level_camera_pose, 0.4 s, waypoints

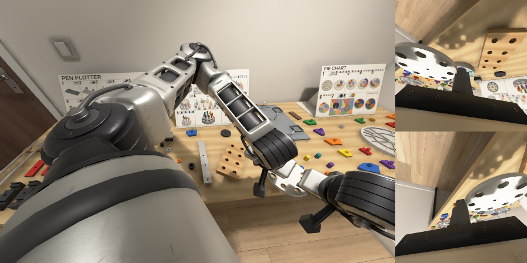R 327 368 161, 38 83 41, -74 1 68, 0. L 222 368 254, 37 83 42, -75 -1 67, 0. Base. Head 58 42. Camera 1272, 0 67 74, 100 0 0
R582592290538583541426501568000 L555592313537583542425499567000 B500500500 E500500

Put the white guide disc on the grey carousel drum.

R581592291537583542426500567000 L556592313537583542426500567000 B513500510
